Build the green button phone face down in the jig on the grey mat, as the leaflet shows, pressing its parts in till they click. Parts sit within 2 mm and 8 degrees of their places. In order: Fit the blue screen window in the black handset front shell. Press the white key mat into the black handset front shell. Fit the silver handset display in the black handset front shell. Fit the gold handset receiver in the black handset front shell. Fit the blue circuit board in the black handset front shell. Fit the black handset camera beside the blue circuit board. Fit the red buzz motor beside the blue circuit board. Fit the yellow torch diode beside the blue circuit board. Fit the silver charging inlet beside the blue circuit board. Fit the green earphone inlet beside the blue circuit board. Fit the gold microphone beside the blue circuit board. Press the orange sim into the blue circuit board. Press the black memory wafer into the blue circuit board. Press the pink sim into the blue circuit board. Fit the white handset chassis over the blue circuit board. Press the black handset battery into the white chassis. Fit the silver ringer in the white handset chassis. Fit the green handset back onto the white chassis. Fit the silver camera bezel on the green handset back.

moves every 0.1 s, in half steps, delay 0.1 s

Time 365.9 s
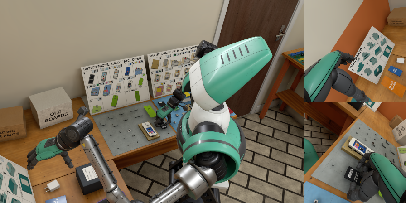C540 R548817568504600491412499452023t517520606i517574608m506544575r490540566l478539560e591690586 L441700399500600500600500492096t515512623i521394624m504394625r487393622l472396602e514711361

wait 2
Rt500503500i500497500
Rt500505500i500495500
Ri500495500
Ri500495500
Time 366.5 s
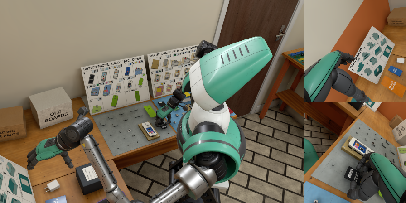C540 R548817568504600491412499452017t517524606i517570608m506544575r490540566l478539560e591690586 L441700399500600500600500492096t515512623i521394624m504394625r487393622l472396602e514711361

Rt500501500i501495500
Rt500499499i500498499m500500499r500500499
Rt500502499i501496498m500500497r500500497l501500498
Rt501504498i501496497
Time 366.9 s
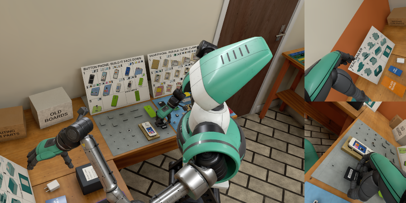C540 R548817568504600491412499452018t517523606i517568608m506544573r490540565l479539560e591690586 L441700399500600500600500492096t515512623i521394624m504394625r487393622l472396602e514711361

Ri501496498m500500497r500500497l501500497
Rt501506498i501494498m500500497r500500497l501500497
Rt500505498m500500497r500500497
R500498500m500500497r500500497l500500498
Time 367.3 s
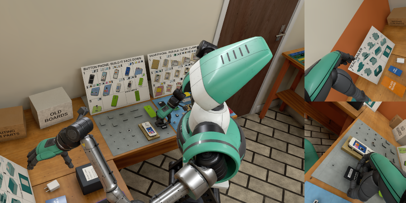C540 R548817568504600491412499452017t518524607i517569608m506544569r490540562l479539556e591690586 L442700399500600500600500492096t515512623i521394624m504394625r487393622l472396602e514711361

R500496500m500500497r500500497l500500498
R500494500
R500490500m500500497r500501497l500501498
R500484500
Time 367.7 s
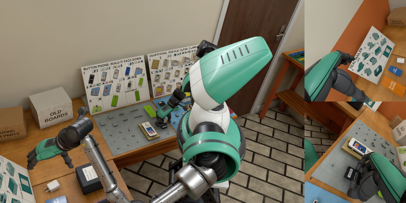C540 R548816568504600491413499452017t518524607i517569608m506544566r490540559l479540554e591689586 L442700399500600500600500492096t515512623i521394624m504394625r487393622l472396602e514711361

R500482500m500500497l500501498
R500486500
Rm500501498r500501499l500501499
hold
